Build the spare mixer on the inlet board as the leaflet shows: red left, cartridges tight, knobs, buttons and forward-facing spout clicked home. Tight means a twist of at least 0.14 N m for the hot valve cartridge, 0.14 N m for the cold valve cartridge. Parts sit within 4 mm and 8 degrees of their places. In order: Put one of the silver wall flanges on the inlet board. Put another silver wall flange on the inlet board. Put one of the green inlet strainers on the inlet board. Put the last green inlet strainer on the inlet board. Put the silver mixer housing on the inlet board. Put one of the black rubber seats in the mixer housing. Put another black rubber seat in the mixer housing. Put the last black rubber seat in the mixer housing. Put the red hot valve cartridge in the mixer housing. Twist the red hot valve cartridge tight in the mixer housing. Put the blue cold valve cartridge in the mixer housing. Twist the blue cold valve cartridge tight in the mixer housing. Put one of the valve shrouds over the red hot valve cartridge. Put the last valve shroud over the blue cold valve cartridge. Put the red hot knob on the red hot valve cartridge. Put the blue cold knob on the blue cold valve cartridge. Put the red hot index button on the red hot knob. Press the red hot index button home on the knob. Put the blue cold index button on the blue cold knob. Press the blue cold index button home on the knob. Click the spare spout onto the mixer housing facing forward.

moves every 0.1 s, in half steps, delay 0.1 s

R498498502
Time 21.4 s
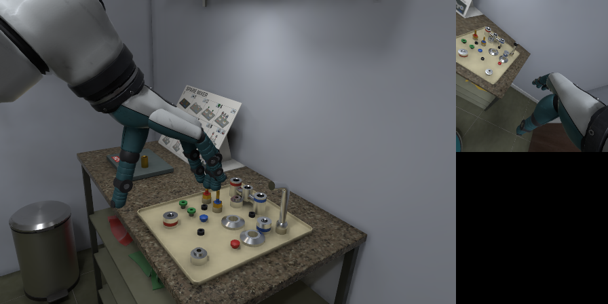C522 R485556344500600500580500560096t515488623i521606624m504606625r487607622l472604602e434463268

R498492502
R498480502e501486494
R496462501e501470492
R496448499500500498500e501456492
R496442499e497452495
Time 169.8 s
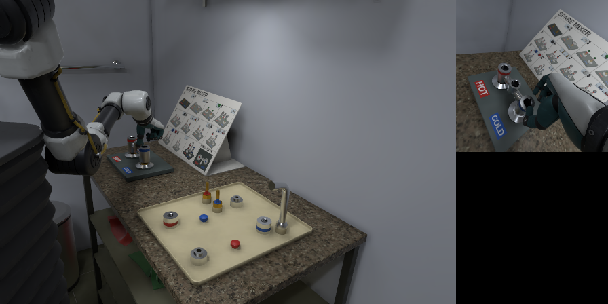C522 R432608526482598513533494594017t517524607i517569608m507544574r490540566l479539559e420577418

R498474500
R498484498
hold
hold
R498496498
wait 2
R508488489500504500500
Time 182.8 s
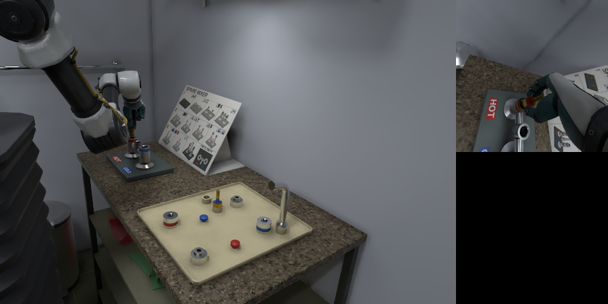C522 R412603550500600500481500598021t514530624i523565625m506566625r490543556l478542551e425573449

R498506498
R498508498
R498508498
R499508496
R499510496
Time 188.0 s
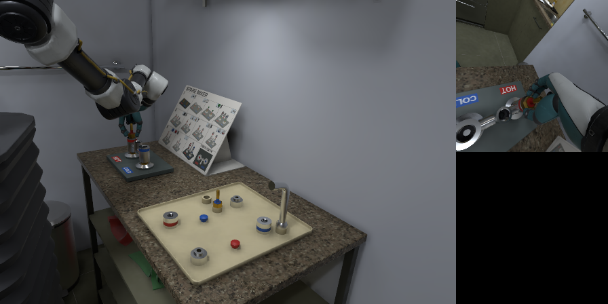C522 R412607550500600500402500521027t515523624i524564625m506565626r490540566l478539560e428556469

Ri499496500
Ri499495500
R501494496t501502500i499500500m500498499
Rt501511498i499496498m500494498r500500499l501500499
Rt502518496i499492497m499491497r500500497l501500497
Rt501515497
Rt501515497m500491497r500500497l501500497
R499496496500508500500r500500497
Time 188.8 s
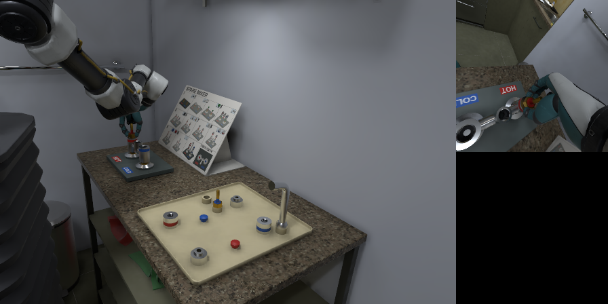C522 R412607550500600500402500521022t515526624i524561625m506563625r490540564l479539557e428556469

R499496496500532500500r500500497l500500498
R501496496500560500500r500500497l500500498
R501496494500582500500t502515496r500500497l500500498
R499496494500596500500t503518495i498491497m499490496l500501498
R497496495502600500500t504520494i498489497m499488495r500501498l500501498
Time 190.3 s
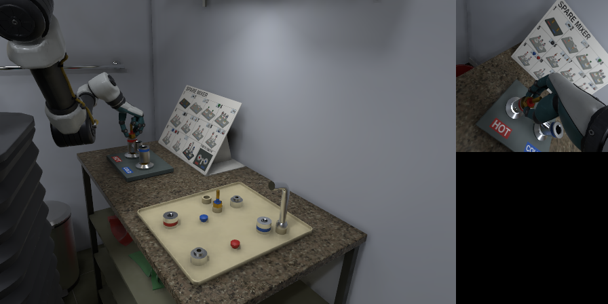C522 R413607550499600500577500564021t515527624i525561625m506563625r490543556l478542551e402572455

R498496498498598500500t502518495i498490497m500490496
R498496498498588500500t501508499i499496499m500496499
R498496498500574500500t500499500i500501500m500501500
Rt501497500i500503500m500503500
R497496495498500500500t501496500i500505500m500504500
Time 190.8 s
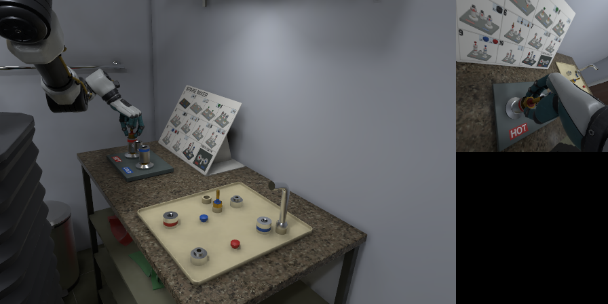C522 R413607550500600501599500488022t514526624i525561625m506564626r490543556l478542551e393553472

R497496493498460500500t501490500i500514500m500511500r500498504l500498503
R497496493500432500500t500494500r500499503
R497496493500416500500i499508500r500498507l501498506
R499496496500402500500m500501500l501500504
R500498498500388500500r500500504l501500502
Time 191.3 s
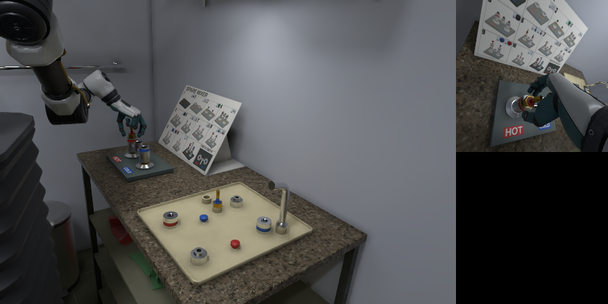C522 R412607550500600500597500524043t515518624i524576625m506576626r490541560l478540554e396564463

R500498498500380498500r500500502l500500502
R498496498502380500500r500500502
R499496496502380500500l500500502
R498496498502384500500
R498496498500386502500
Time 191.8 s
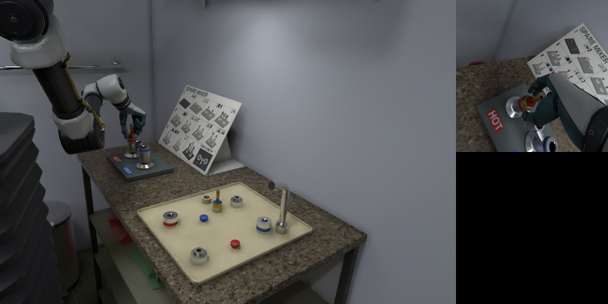C522 R413607549501600499529500596043t515517624i524576625m506576626r490541565l478540558e413576448

R498494498500390502500l501499501
R500494498500394502500
R500496500500398502500
R500496500500400502500t500505500i500495500m500494500r500500501
R498494498499406504500
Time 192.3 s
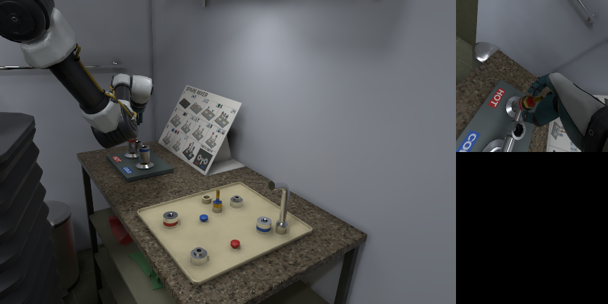C522 R413607549502600500431501572043t515518624i524576625m506575626r490541566l479539560e432566456

R498494498497416504500t500505500i500495500m500494500
R500494498498438502500t500504500i500495500m500494500
R498494498500460500500t500504500i500495500m500494500
R499494496500480500500t500504500i500495500m500494500
Rt500504500i500495500m500494500
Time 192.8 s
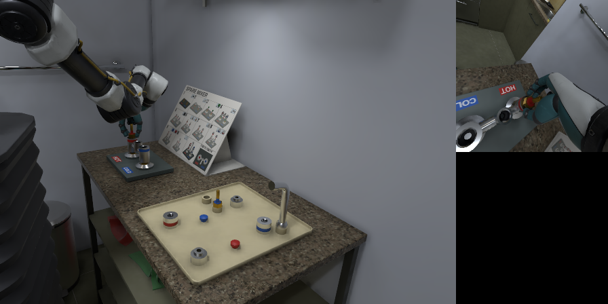C522 R413607550500600500403500522026t515525624i524567625m506565626r490541566l479539560e429556468

Rt500499500i500495500m500499499
Rt500499500i500494500
R500496498500506500500t500502500i500499500m500497499
R500496498500530500500t501511498i499496498m500493498r500500499l500500499
R501498496500556500500t501518496i499493497m500490497r500500497l500500497
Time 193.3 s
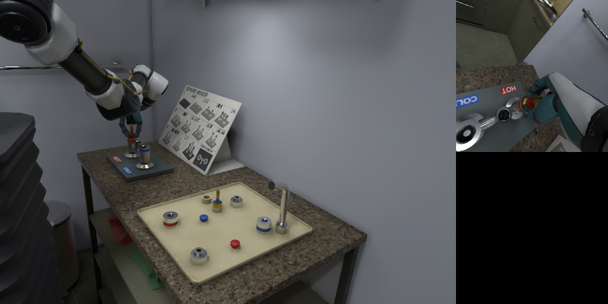C522 R412607550500600500403500523023t515524625i524562626m506564625r490541566l479539560e429556468

R499498496500580500500t501517495i499493497l501500497
R499498496500594500500t502519494i499492497m499488495r500500497
R497498495500600500500t503520493i498491497m499487494r500500497l501501497
R497496495500602500500t503521493i498490497m499486494r500500497
R496498497500604498500r500500497l500500498
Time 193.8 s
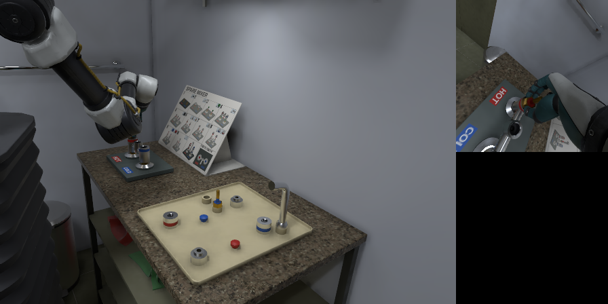C522 R412607550500600499447500585019t515529624i524561625m506563626r490540562l480539555e430571451

R498498498500606498500t502520494r500500497l500500498
R499498496500606498500
R499498496500606498500r500501497l500501498
R499498496498606498500
R499498496498606498500
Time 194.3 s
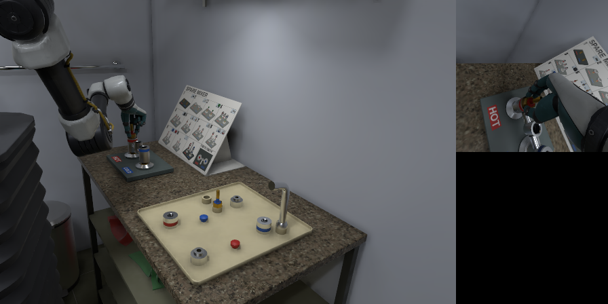C522 R412607550499600500528500596018t515529624i524561625m506563626r490541558l479540553e414576448

R499498496498606498500r499501499l500501499
R499498496498606500500
R499498496498604500500
R499498496498600500500t501518494i498492497m500487494r500501499l500501500
R499498496498590500500t500508498i499496499m500494498
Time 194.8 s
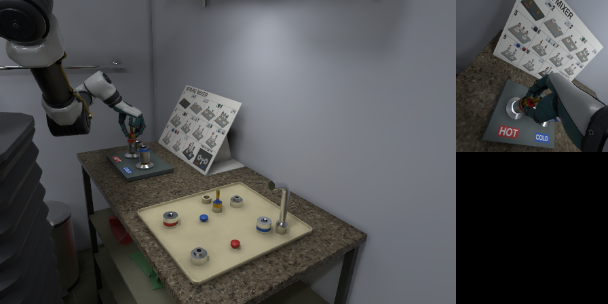C522 R413607550499600501594500534018t516529624i524560625m506563626r490542556l478541551e397566461

R499498496498576500500t500499500i500501500m500501500r500499500l500499500
R497498495498544500500t500498500i500503500m500503500r500499501l500499500
R497496493498502500500t501496500i500505500m500504500
R497496493500462500500t500489500i500514500m500512500r500500503l501500501
R499496496500434500500t500491500i500515500r500500504l501499505
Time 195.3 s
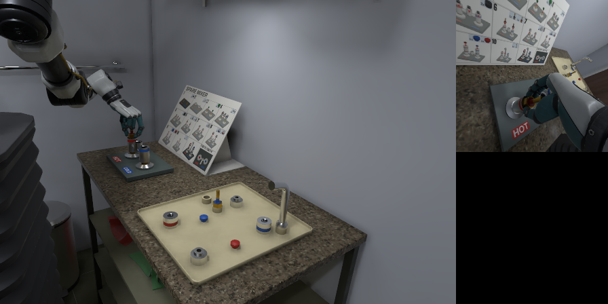C522 R413607550500600500599500485025t516526624i524564625m506566626r490541557l478541551e393552473

R499496496500420500500t499495500i500510500m500507500r500499503
R499496496500404500500i500502500r500499505l500499503
R498496498502390500500r500499505l500500502
R500496498502380500500i500498500m500499499
R500496498502378500500l500500502
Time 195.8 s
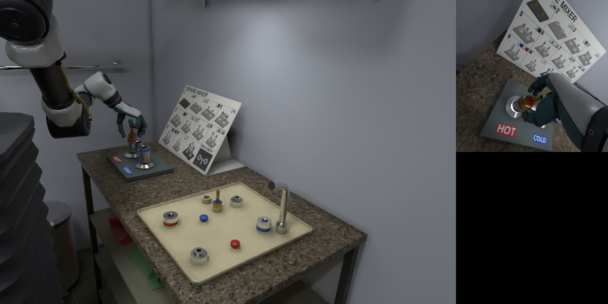C522 R412607550500600499582501557044t515517624i524577625m506577626r490540564l478540556e401570456

R500496498500380500500r500500501
R498494498500384500500l500500502
R498494498502388500500
R498496498502390502500l501500501
R498496498500394502500l501499501
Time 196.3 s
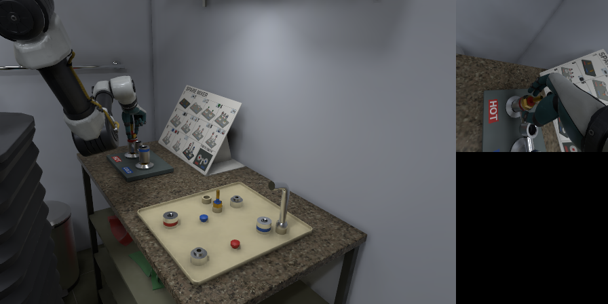C522 R413607549501600499490501600043t515517624i524576625m506575625r490540566l478540559e422575448

R500494500500396502500
R500494500500400502500t500505500i500495500m500496500
R500494498499406504500
R498494498497416504500t500505500i500495500m500496500
R498494498500436502500t500504500i500495500m500496500
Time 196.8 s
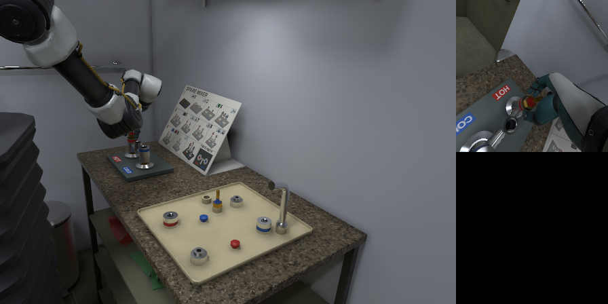C522 R413607549501600500415501553037t515521624i524572625m506572625r490540566l479539560e432564459

R498494498500456502500t500504500i500496500m500496500
R501496496500478500500t500504500i500496500m500496500
Rt500504500i500496500m500496500
R499496496t500504500i500496500m500496500
Rt500505500i500495500m500496500
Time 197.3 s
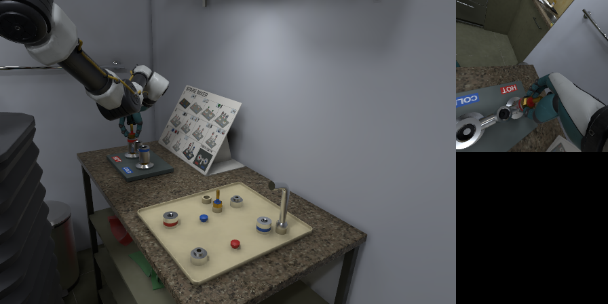C522 R413607549500600500402500521025t515526624i524565625m506566625r490540566l479539560e429556469

R498496498500506500500t500501500i499500500m500501500
R498496498500528500500t501509498i499497499m500497499r500501499l500500499
R498496498500554500500t502518494i498493497m500493497r500500497l500500497
R497496495500578500500t502517495l501500497
R496496497500592500500i499492498m500492497r500500497
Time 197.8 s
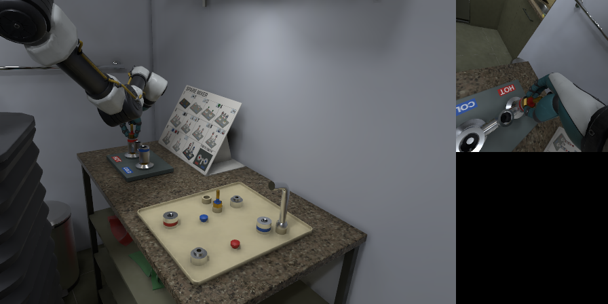C522 R413607549500600500408500540020t515529624i524563625m506565625r490540565l479539559e431560463

R494496497500598500500t502516495i499491498m499491497r500500497l501501497
R496496497500600500500t502519494i499490497m499489496r500500497
R496496497500604498500t503522493i498489497m499488496r500500497l500500498
R496496499500606498500r500501497l500500498
R498496500500606498500l500500498
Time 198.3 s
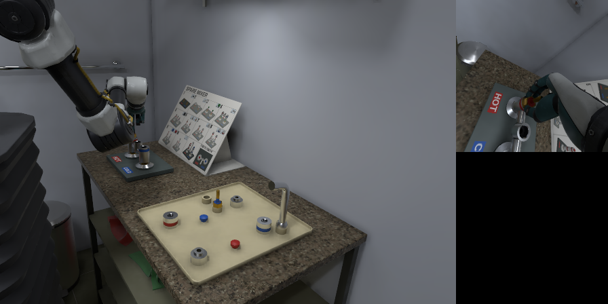C522 R412607549500600499471501596019t515530624i524562625m506565625r490540560l479540554e427573449

R498496498500606498500m500488495r500501498l500501498
R498496498500606498500
R498496498498606498500
R500498498498606498500t501521492r499501499l500501499
R500498498498606498500
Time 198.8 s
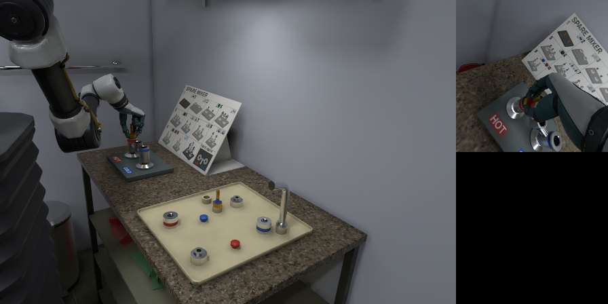C522 R412607550499600500560500580018t516530624i524562625m505565625r491541557l479540552e406574451

R501496496498604498500
R501496496498600500500t500520493m500489496r500501499
R501496496498590500500t500510497i499495498m500495498r500501500
R501496496500578500500t500499500i500501500m500501500r500499500
R499496494500546500500t500498500i500503500m500502500r500499500
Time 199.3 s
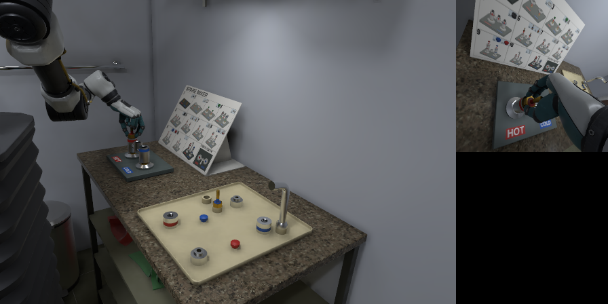C522 R413607550500600500600500503019t516530624i524562625m505565625r490542556l478541551e394558469

R499496494500506500500t500496500i500505500m500504500
R497496493500466500500t500489500i500513500m500512500r500499502l500499502
R497496495500438500500t500489500i500513500m500509500r500499506l500499503
R499496496500424500500t500493500i500508500m501505500l501497504
R498496498500410500500t500498500i500501500l501499505
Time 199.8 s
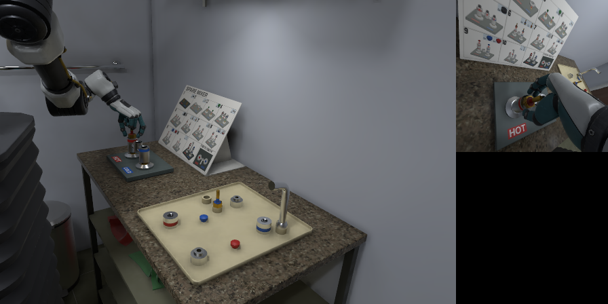C522 R413607550500600500600500505041t516519624i524575625m505575625r490540559l478540553e394559468

R498498498500394500500r500500502
R498498498502382500500t500501500r500500502l500501503
R501496496502378500500r500500502l500500502
R501494496502380500500r500500502
R498494498500382500500r500500502
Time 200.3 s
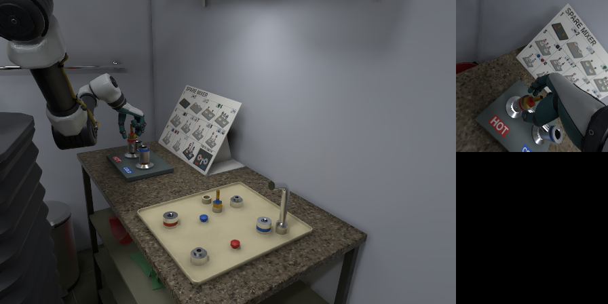C522 R413608549500600499554501584043t515518624i524576625m506576625r490540564l479539559e407575450

R498496500500386502500
R498496500500390502500
R498496498500392502500
R498494498500396502500
R500494498499398504500t500503500i500496500m500497500
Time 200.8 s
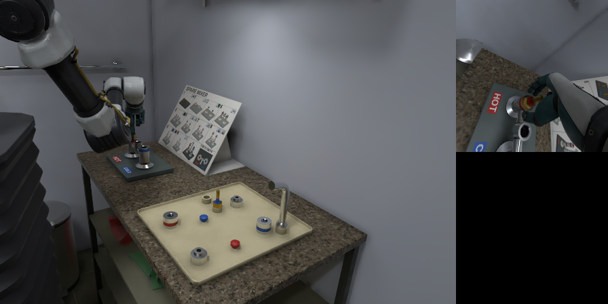C522 R413608549502600499457501590043t515518624i524576625m506576625r490540566l479539559e429572450

R500494498499404504500t500505500i500495500m500495500
R500494500499414504500i500495500m500495500
R498494498500434502500t499504500i500495500m500495500
R498494498500452502500t499504500i500495500m500495500
R499496496500474500500t500504500i500495500m500495500
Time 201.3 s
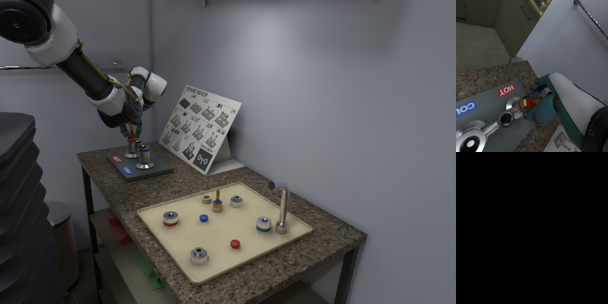C522 R413607549500600500406500533032t515523624i524570625m506570625r490540566l479539559e430559465

R499494496500490500500t500504500i500494500m500495500
R499496496t500504500i500494500m500495500
Rt500504500i500494500m499500500
R500496498500502500500t500503499i499498499m500498499
R500496498500522500500t501512497i498495498m500494498r500500498l500500499
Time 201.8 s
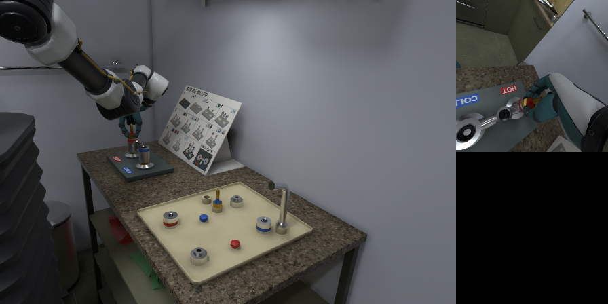C522 R413607549500600500402500521022t515527625i525562626m506565626r490540566l479539559e428556469

R498496498500550500500t502516495i498493497m500491497r500500497l501500497
R499496496500576498500r500500497
R498496498500592498500t502516496i499492498m500491497r500500497l501501497
R496496497502598500500t502517495i499491497m500490496r500500497
R496496497502600500500t502519494i498490497m499489495r500500497l500500498
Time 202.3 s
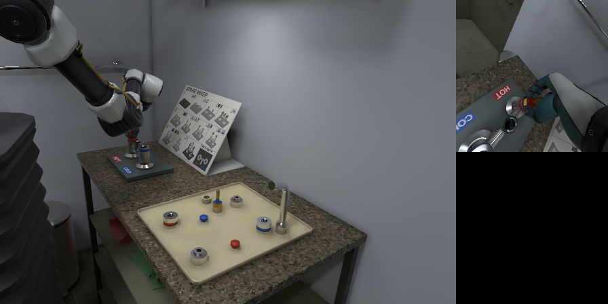C522 R413607550501600499423501564019t515529624i524562625m506564625r490540562l479539556e433565457

R496498497500602500500t502522493i498489496m499487495r500500497l500500498
R498498498500604500500l500500498
R498496498500606498500t502521493r500501498l500501498
R498498498500608498500r500501498l500501498
R498498498498606498500
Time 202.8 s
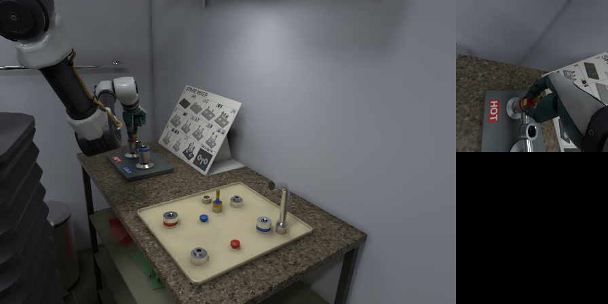C522 R412607550499600500505500600018t515530624i524561625m506564626r490540558l479540553e420575447

R500498498498606498500
R500498498498606498500r499501499l500501499
R501498496498606498500
R501498496498604498500
R499498496498600500500r500502499
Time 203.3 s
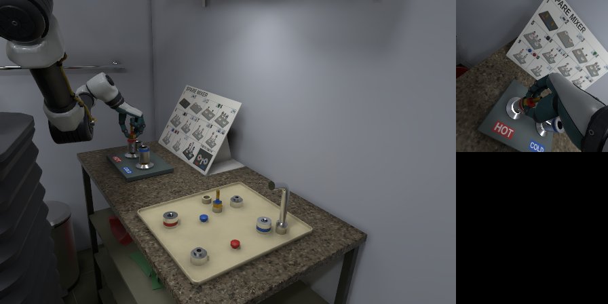C522 R413607550499600500584500555018t516529624i524561625m506564625r490541556l478542551e400570457

R499496496500592500500t500512496i499494498m500493497r500501500
R499498496500578500500t500501500i500499500m500499500r500499500
R499498496500556500500t500498500i500502500m500502500
R499496496500518500500t500497500i500504500m500504500
R499496494500478500500t500492500i500511500m500509500r500499502l500499501
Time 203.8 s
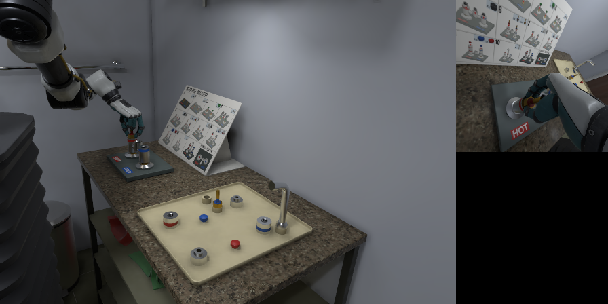C522 R413607550500600500599500484021t515527624i525562625m507565626r490541556l478542551e393551474

R499496494500444500500t500489500i499515500m500511500r500501504l500498504
R499496496500426500500t500493500m500507500r500500505l501497504
R498496498500414500500i499504500l501499505
R498496498500398500500r500498504
R498498498500384500500l500500503
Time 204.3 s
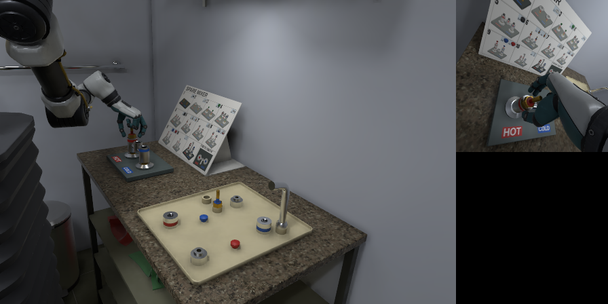C522 R413607550500600499595500530044t515518624i524577625m507576626r490541561l479539555e397565462

R499496496502380500500r500499503
R498496498502380500500r500500502l500500502
R498496498502382500500
R500496498502384500500r500501501
R500494498500388502500
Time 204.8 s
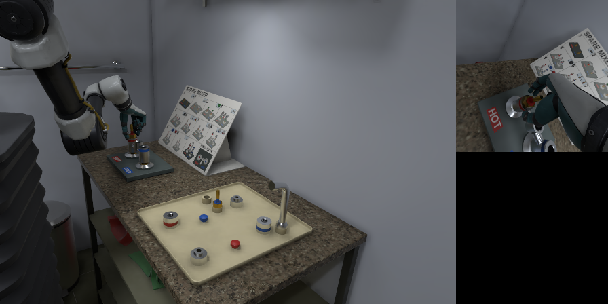C522 R413608549501600499521501598044t515517624i524576625m507576626r490539565l478539559e415576448

R498494498500392502500
R498494500500394502500
R498496498500398502500
R500494500500404502500t500505500i500495500m500494500
R500494498500410502500
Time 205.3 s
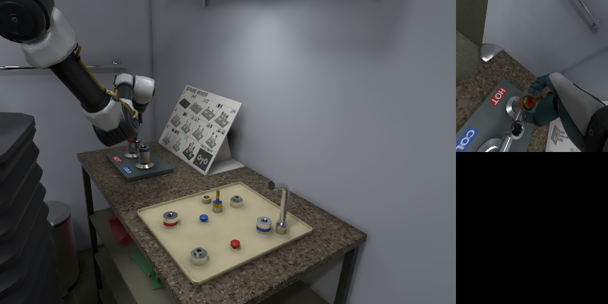C522 R413608549502600500425501566044t515518624i524576625m507576626r490540566l478539559e432565458

R498494498499426504500i500495500m500494500
R498494498498446502500t500504500i500495500m500494500
R498494498498468500500i500495500m500494500
R499494496500486500500t500504500i500495500m500494499
Rt500504500i500495500m500494499
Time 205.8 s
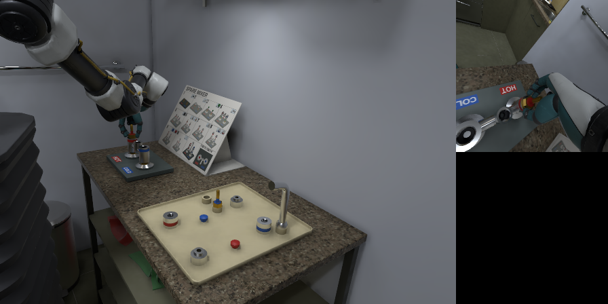C522 R413608550500600500403500523028t515524624i524568625m507566626r490540566l478539559e428556468

R501496496t500504500i500495500m500499500
Rt500501500i500495500
R500496498500516500500t500507498i499497499m499495498
R500496498500542500500t501514496i499494497m499491496r500500497l501500497
R501498496500568500500t501516495i499494497m499491496
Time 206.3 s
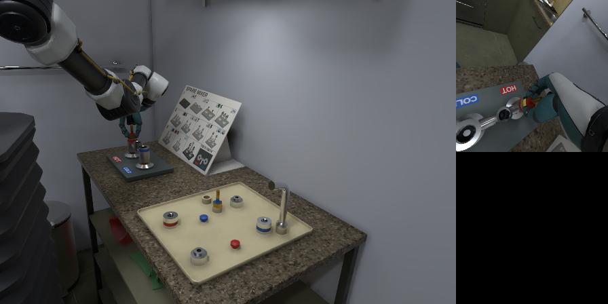C522 R413607550500600500403500525023t515526624i524563626m506564626r490540566l478539559e429557468

R499496496500586500500i499493498m500491497r500500497
R499496496500596500500t501516496m500490496r500500497l501501498
R496496497500598500500t501517495i498492498m500488495l501501498
R496496497500600498500t502520494i498490497m500486494r500500497l500500498
R498496498500604498500r500500497l500500498
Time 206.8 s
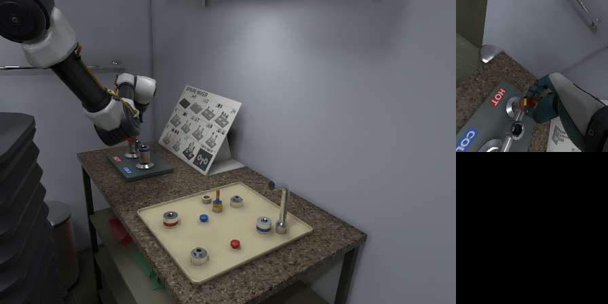C522 R413608550500600499446500584020t515529624i524563625m506565626r490540561l479540555e431570452

R498498498500606498500l500500498
R498498498500606498500r500501498l500501498
R498498498500606498500
R498498498498608498500
R498498498498608498500r500501499l500501499
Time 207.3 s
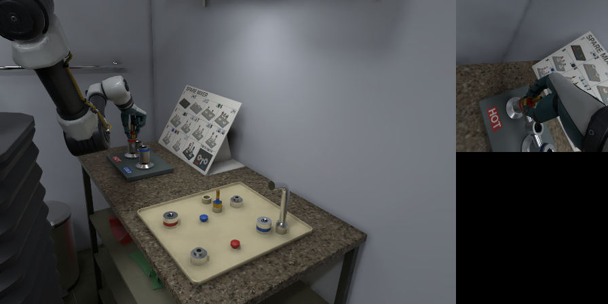C522 R413608550499600500535500594019t516529624i524562625m507564625r490541558l479541552e412576448

R499498496498606498500
R499498496498606498500
R501498496498602500500t500518494i498491497m499487495r499501499l500500499
R501498496498594500500t500512497i499494498m499491497
R499498496500582500500t500504499i500498499m500498499r501500500l500500501
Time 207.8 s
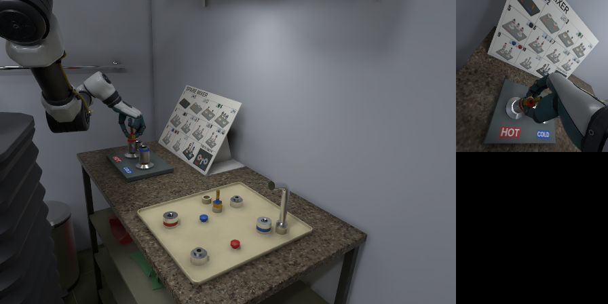C522 R413608550500600500596500526019t517529624i524562625m507564625r490542557l478542551e397564463

R499496496500566500500t500499500i500502500m500502500r501499501l500500501
R499496496500528500500t500497500i500504500m500504500
R499496496498490500500t500495500i500506500m500506500
R497498495500454500500t500489500i500513500m500511500r499500503l500500502
R497496495502430500500t499492500r499499504l501498505
